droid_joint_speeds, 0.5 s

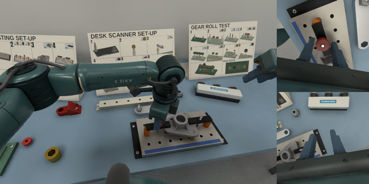R joints 120 93 -99 127 -99 85 41, 400 -406 235, 49 -7 -87, -14 -99 0, 34. L joints 85 -5 -89 86 -95 91 151, 377 -114 94, 1 1 -100, 87 -50 0, 38. Torso joints 398. Base. Camera 112 -10 483, 73 -9 -67, -12 -99 0

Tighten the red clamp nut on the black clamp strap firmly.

[0.00, 0.00, 0.00, 0.00, 0.00, 0.00, 0.00, 0.69, 0.00, 0.00, 0.00, 0.01, 0.00, 0.00, 0.04, 1.00, 0.000, 0.000, 0.000, 0.000]
